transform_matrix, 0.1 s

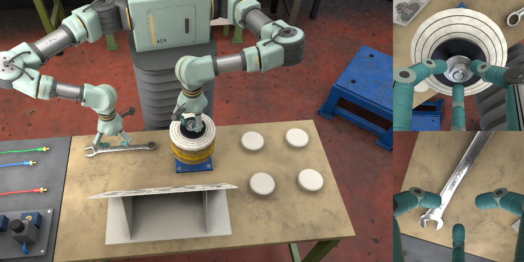R 318 -272 869, 4 -1 -100, 99 -11 4, 48, tips 0 -32 133, 27 16 132, -28 16 133. L 399 8 1018, 0 0 -100, -27 -96 0, 35, tips 0 25 146, 22 -13 146, -22 -13 146. Base. Camera 1101 -131 1936, -58 13 -80, 21 98 0
right matrix: 0.113 0.993 0.036 0.318 0.994 -0.113 -0.008 -0.272 -0.004 0.036 -0.999 0.869; gripper: 0.048; thumb: 0.000 -0.032 0.133; index: 0.027 0.016 0.132; middle: -0.028 0.016 0.133
left matrix: 0.963 -0.270 0.002 0.399 -0.270 -0.963 0.002 0.008 0.001 -0.003 -1.000 1.018; gripper: 0.035; thumb: 0.000 0.025 0.146; index: 0.022 -0.013 0.146; middle: -0.022 -0.013 0.146
base: 0.000 0.000 0.000

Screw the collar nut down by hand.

right matrix: 0.113 0.993 0.036 0.317 0.994 -0.113 -0.009 -0.272 -0.005 0.037 -0.999 0.869; index: 0.028 0.016 0.132
left matrix: 0.921 0.389 0.003 0.399 0.389 -0.921 0.003 0.008 0.004 -0.001 -1.000 1.018; index: 0.022 -0.013 0.147
